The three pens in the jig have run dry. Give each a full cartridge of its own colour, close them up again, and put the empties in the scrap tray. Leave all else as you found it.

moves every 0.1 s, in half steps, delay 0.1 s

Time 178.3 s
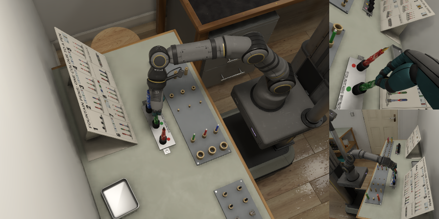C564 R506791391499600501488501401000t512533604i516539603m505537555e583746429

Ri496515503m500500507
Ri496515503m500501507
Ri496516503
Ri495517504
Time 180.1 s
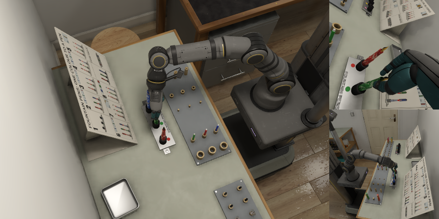C564 R505792390499600501488501401006t513528605i512556607m505538567e582746429

hold
R501500502m500499498
Ri500499500
hold
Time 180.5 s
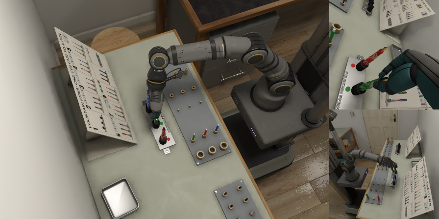C564 R505792390499600501488501401003t513528605i513551605m505538564e583746429

Rm500499499
Rm500499498
hold
Ri500498500
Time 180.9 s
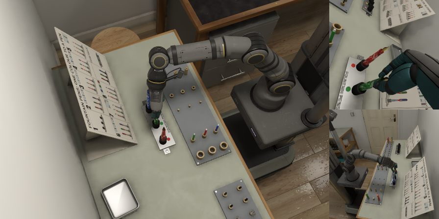C564 R505792390499600501488501401003t513528605i513551606m505537563e583746429

hold
Ri500498499m501499499
hold
R499498502
Rm500499499
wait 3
R499498502500514500500
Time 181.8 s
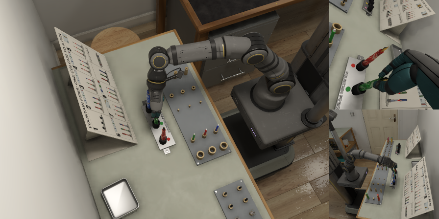C564 R505792390499600501488501401002t513528605i513550605m506536562e583746429

R499498504500538500500m499499500
R498498506500562500500
R498498508500578500500i500498500
R498498508500584500500
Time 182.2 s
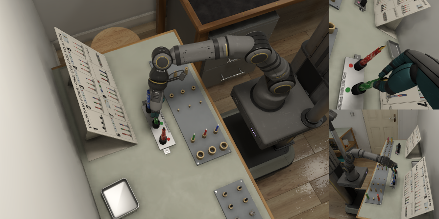C564 R505792390500600501473501404002t513528605i513550605m505536562e586743429

R497500510500586500500m500501500
R497500510499586502500
R499500510499586502500i501496499
R500498508499586502500i501495498
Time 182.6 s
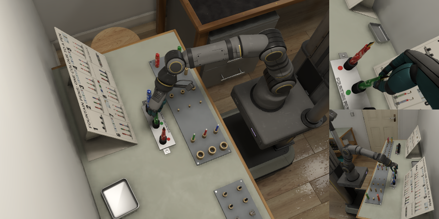C564 R505792391501600501434502425004t513528605i513553606m505537562e596738427

R500498500500476500500i501494498
Ri500493498
Ri501492498
Ri501491498
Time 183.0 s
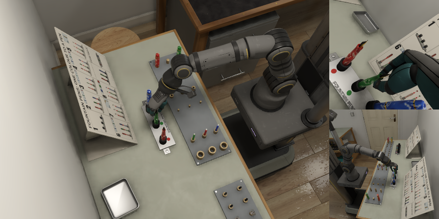C564 R505792391502600502423503436004t513528605i513553606m505537562e598737427

Ri501492498
R502500501498488499500
R502500501500474500500i501492498
R502500501500460500500i501492497
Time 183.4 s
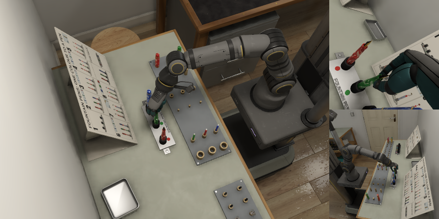C564 R505792391501600501433501426003t513528605i513552606m505537562e596738427

R502500501500452500500i501491497
R504500501500448500500
R504498501500446500500
R504498501498454499500
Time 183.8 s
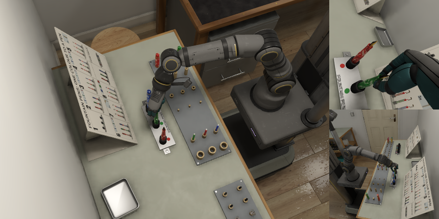C564 R505792391500600502451502413003t513528605i513551605m505537562e591740428

hold
R503498503499484498500i501491497
hold
hold
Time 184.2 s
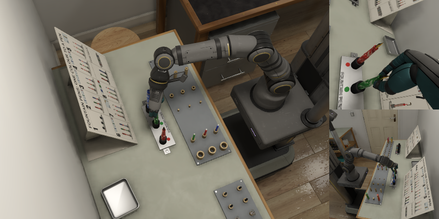C564 R504792391500600501469501405003t513528605i513551605m505537562e587743429

hold
R503500503500500500500
hold
hold
R501498504i501491497
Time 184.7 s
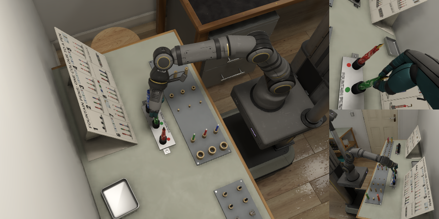C564 R505792391500600501471501404003t513528605i513550605m505537562e586743429

Rt499505500i500498500
Ri500499500
R499498502t500506500i500499500
Rt500504498i501493498
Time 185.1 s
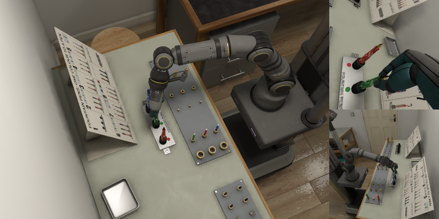C564 R505792391500600501470501404001t513531605i513553606m505537562e586743429

Rt501509496i502487496m500500498
Rt501515493i503481493m500500497
R500500500
Rt502516494i503482493m500500497
hold
Rm500500497
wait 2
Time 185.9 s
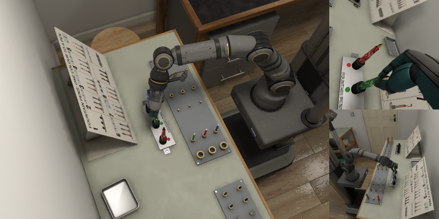C564 R505792391500600501471501404000t512532604i513551606m505537557e586743429

Rm500500498
hold
hold
Rm500500498
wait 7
R499498502500486500500
R500498500500462500500
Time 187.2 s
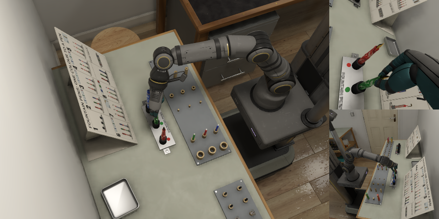C564 R505792391500600501471501404000t512532604i513551606m505537554e586743429

R501500502500440500500
R501500502500430500500
R503500503500444500500
hold
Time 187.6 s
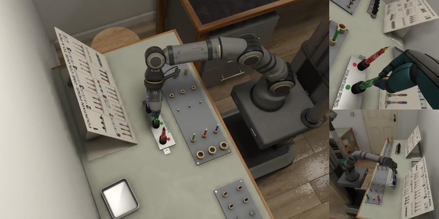C564 R505792391500600502500502400000t514532604i513550606m505537554e580748429

Rt499513495i503485494m500500499
Rt499508497i502490496
Rt498507498i501490497
Rt499509497i502489496
Rt499505498i501493498
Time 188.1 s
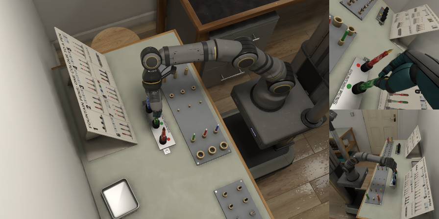C564 R505792391500600501510502400000t513532604i513551605m505537553e576752429

Rt500502499i500498499
Rt501500500i500501500
Rt501500500
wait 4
Ri500498500
hold
Ri500497499
hold
Rt500501500
hold
hold
Ri500497499
hold
R500500500
hold
Rt500501499
hold
Ri501497500
hold
Rt499504499i501495499m500499509
Rt500509497i501490496m500499507
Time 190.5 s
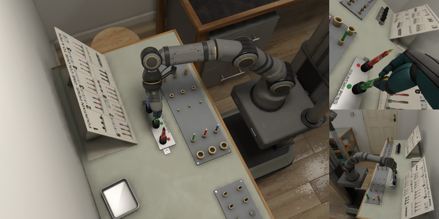C564 R505792391500600502510502400001t514530604i513552606m505537553e576752429

Rt500511497i501489496m500500502
Rt500505498i500495498
R499498502500504500500t500506498i501494498m500500497
R499498502500524500500t500505498
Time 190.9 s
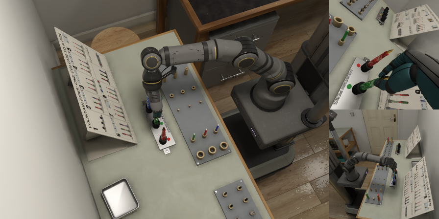C564 R505792391500600502510502400000t513532604i513550605m505537557e576752429

R497498503500546500500t500507498i501492498m500500498
R497498503500564500500t501509497i501491497m500500498
R496498505500572500500i501490497
R498500506500576500500m500501498
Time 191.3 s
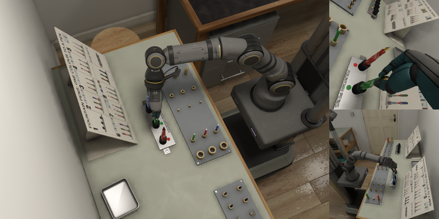C564 R505792391500600502491502400000t513532604i513551605m505537555e581747429

R496500507500578500500
R496500507499578502500t501508498i501492497
R495500509500578500500t502506498i501493497
R495498509500578500500t502504499i501494498
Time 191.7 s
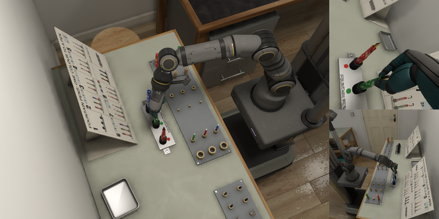C564 R505792391501600501452502412000t512532604i513551605m505538553e591740428

R495498511502578501500i500495499
R495498511502578501500t502507498i501490497m500500501
R498498506501578502500t501511496i502484495
R500498500499576502500t500508497i502487496
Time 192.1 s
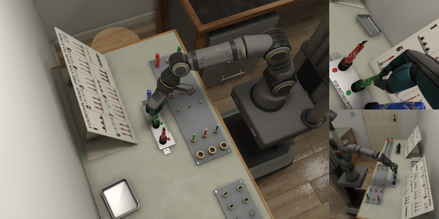C564 R505792392502600501420502440000t514533604i513552605m505538553e599737427

R501498496499576502500t500506498i501491497m500500499
R500498494500576500500t501503499i501495498
R500498494500576500500t501500500i500498499m501500500
R500498494500578500500i500499500m500500502
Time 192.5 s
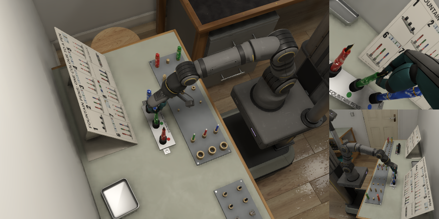C564 R505792392502600500403502477000t513535603i514547604m505538553e603736425

R500500500500490500500t501500500m500500503
Ri500499500
Rm500500502
Rt502501500
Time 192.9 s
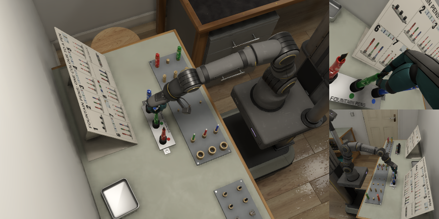C564 R505792392503600500400503491000t511534603i513549605m505537555e603736423

hold
Rt501501500
R500500500500496500500i500499500
R500500500500494500500t500499500i500501500
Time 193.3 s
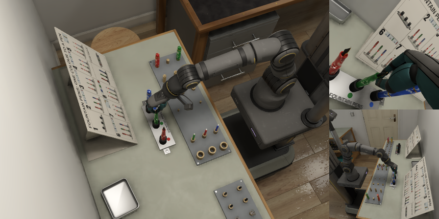C564 R505792392502600500402502483000t512534603i513549605m506537556e603736424

R500500500500490500500t500498500i500501500
R500500500500490500500t500497500i500502500
R500498500500490500500t500497500i500503500
R500498500500490500500t500493500i499506500
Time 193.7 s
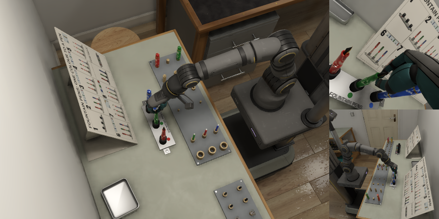C564 R505792392502600500402502479000t512532603i513550605m506537556e603736424

R498498499500488500500t500489501i499511500m500499503
R498500501500488500500t501490501i500508500
R498500501500488500500t501493501i500504500m500500504
Rm500500503
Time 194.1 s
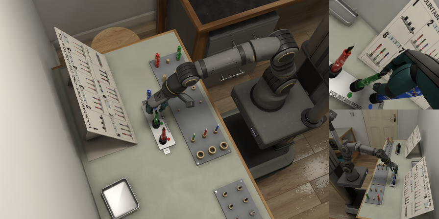C564 R505792392502600500404502473013t512523604i513560605m506537559e603736425

Rt500498500
Rm500500502
hold
hold
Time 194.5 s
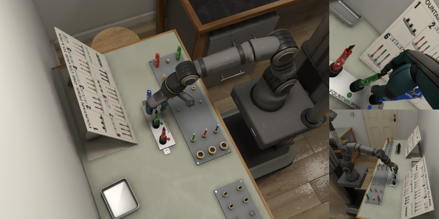C564 R505792392502600500405502469017t513519604i513560605m506537562e602736425

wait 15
R500498500
hold
hold
hold
hold
R498500499500510500500
R498500499500528500500
R499500498500546500500
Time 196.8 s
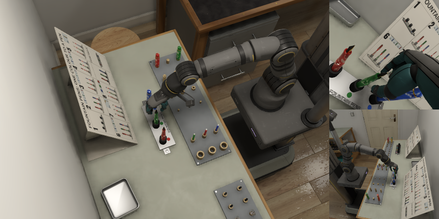C564 R505792392502600500404502472017t513519604i513560605m506537562e603736425

R499500498500558500500
R498498499500562500500
R498498499500562500500
R498498499500552500500
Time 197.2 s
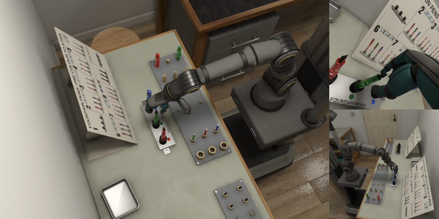C564 R505792391503600500400503501017t513519604i513560605m506537562e603736423

R498500499500536500500
hold
hold
hold
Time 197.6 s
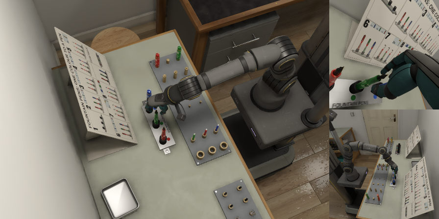C564 R505792391503600499402503520017t513519604i513560605m506537562e602737420

hold
hold
R499498502
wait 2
Rt500505500i500496500
hold
Ri500495500
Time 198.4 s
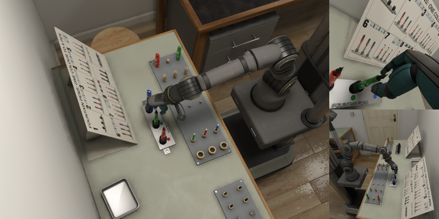C564 R505791391503600499402503521014t513521604i513559605m506537562e602737420

Rt500504500i500495500
Ri500495500
Rt500503500i500495500
Rt500504500i501495500
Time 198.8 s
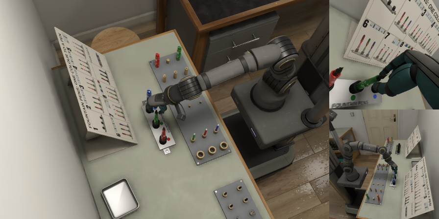C564 R505791391503600499402503521006t513526604i513553605m506537563e602737420

Rt500504500i501495500
Rt500504500i501495500
Rt500499500i500495500
Rt500503499i500497499
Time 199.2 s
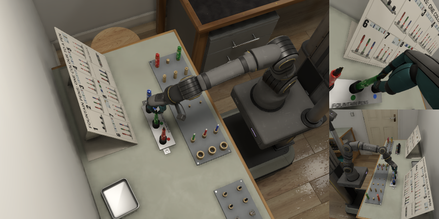C564 R505791391503600499402503521001t513528605i514548606m506537563e602737420

Rt501509497i501492496m500500498
Rt501514495i502488494m500500497
Rt502515495i503487494
Rt502514495i502487495m500500497
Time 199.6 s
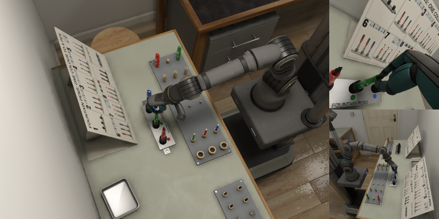C564 R505792392503600499402503521000t512531604i514545604m506537560e602737420

Ri502487495
Rm500500497
R501498496t503507497
R501498498i502489495m500500497
hold
Rm500500498
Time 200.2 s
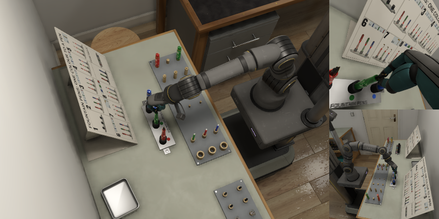C564 R505792392503600499402503521000t511539601i514542604m506537556e602737420

R501500498m500500498
hold
R500500500m500501498
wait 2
Rt502495504i499505502m499499510
hold
